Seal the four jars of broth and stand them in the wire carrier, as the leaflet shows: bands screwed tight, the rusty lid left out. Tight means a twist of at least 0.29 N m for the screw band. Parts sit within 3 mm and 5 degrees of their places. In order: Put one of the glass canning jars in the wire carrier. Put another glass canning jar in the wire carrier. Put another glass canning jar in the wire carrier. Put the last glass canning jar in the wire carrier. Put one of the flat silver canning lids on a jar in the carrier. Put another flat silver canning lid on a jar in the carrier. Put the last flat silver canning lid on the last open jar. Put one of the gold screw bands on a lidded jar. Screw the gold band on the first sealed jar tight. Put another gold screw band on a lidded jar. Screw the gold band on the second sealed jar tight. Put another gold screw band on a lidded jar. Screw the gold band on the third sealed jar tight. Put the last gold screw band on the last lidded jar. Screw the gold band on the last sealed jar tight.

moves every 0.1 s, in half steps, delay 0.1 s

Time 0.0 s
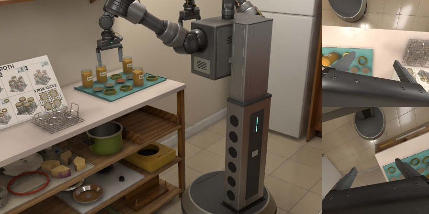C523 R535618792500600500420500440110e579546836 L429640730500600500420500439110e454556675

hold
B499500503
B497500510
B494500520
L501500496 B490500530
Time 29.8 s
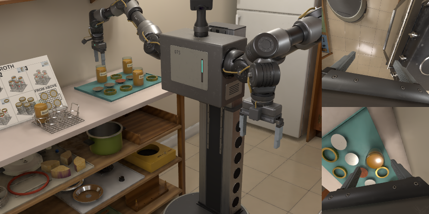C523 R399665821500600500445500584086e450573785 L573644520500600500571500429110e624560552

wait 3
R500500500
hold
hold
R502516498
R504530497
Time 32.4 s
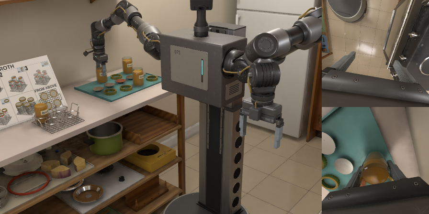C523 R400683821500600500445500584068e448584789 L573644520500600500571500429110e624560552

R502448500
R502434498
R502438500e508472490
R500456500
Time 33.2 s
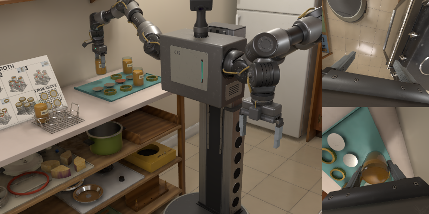C523 R400670821500600500445500584068e450576787 L572644520500600500571500429110e624560552

hold
hold
R496496480
R491494457
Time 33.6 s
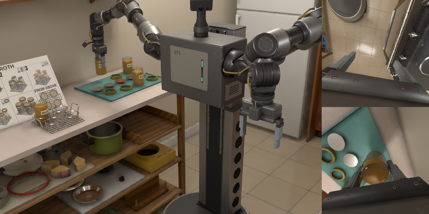C523 R400670821500600500445500584068e450576787 L573644520500600500571500429110e624560552

R485492426500502500500
R482490404
R477490388
R474490385498502500500
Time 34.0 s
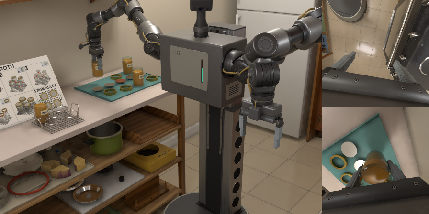C523 R396669805500600500446500584068e452573786 L573644520500600500571500429110e624560552

R474492383
R476492382e480502492
R478492382500502500500
R478492382
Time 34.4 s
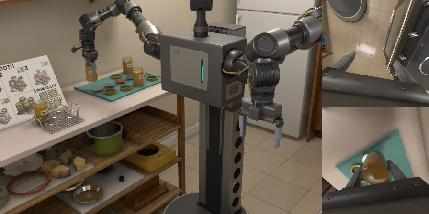C523 R391668782500600500447500585068e449571783 L572644520500600500571500429110e624560552

R475492381500502500500
R474492383498502498500
R472492383498504498500
R473492381
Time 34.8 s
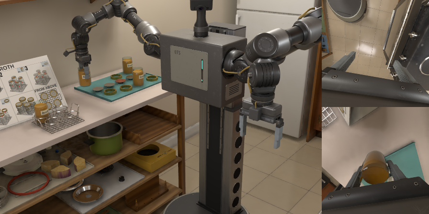C523 R386667759500600500449500586068e441573780 L573644520500600500571500429110e624560552

R476494382500502500500e441506453
R477494380500502500500e439500443
R476494382e440500437
R473490381498502502500e443496430
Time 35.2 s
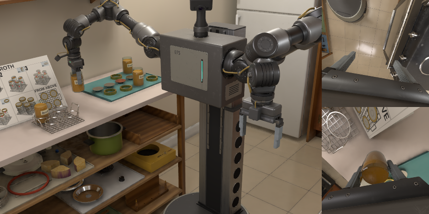C523 R381666735501600501451500587068e429575770 L572644520500600500571500429110e624560552

R474490383498502502500e447484419
R474488383498502500500
R473488381498502500500
R473488379
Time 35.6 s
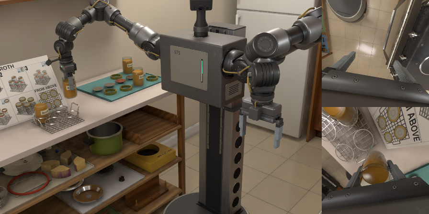C523 R376665712501600500452500588068e418573755 L572644520500600500571500429110e624560552

R476490382
R477492390498502500500e470492404
R482492414e478500425
R486492442
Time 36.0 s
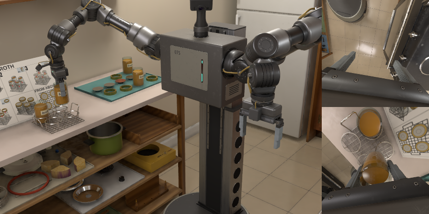C523 R371664689501600500453500588068e410569734 L573644520500600500571500429110e624560552

R492494471
hold
hold
hold
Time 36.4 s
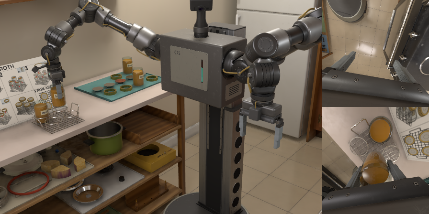C523 R370664684500600500453500588068e409569727 L573644520500600500571500429110e624560552

hold
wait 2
R502494500
hold
hold
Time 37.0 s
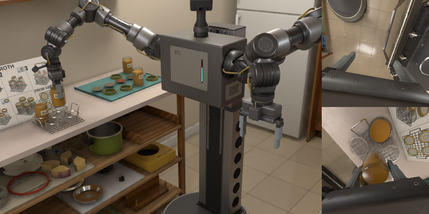C523 R370664684500600500453500588068e409569727 L573644520500600500571500429110e624560552

hold
R497504484
R493510467
R487520446
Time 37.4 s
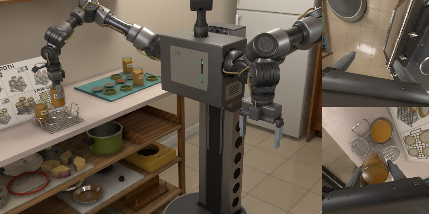C523 R369664682500600499453501588068e409569726 L573644520500600500571500429110e624560552

R482524434
R482530430
R485534438500500502500
R492542459
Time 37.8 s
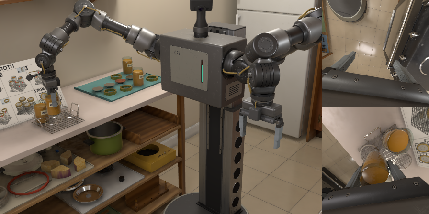C523 R366670669501600500453500588068e405572713 L572644519500600500571500429110e624560552

R495548476
R498548492
R500540498
R500530500
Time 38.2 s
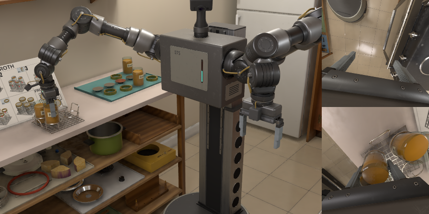C523 R365680665500600500453500588068e403578706 L572644520500600500571500429110e624560552

R500522500
R500510500
hold
hold
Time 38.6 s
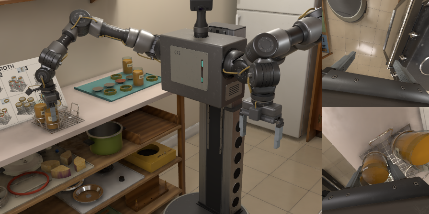C523 R365684664500600500453500588068e401581705 L573644520500600500571500429110e624560552

R500500500500500500514
R500500500500500500512
hold
hold
hold
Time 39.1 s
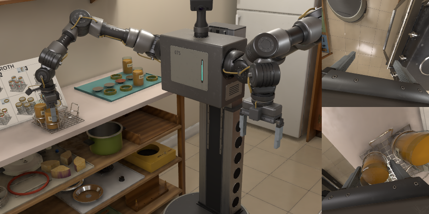C523 R365684664500600500453500588080e401581705 L573644520500600500571500429110e624560552

R500498502
R500494500
R500478500
R500460500
R500436500
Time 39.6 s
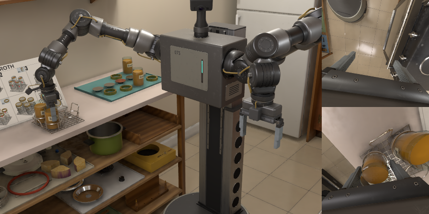C523 R365683664500600500453500588080e402580705 L573644520500600500571500429110e624560552

R501424504
R504434520
R508456541500500500504e511476545
R511474573e509486574
